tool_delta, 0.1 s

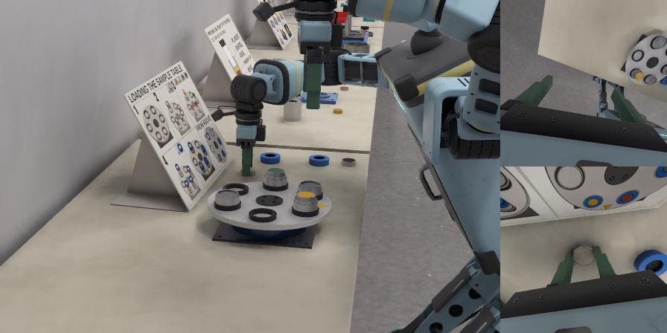R 4 670 2056, 0 100 0, 11 0 99, 38. L 105 304 1335, 0 100 0, 2 0 100, 110. Base. Camera 688, 1 31 95, 100 -2 0

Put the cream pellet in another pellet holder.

R500500488500500500462 L500500500 B500500500
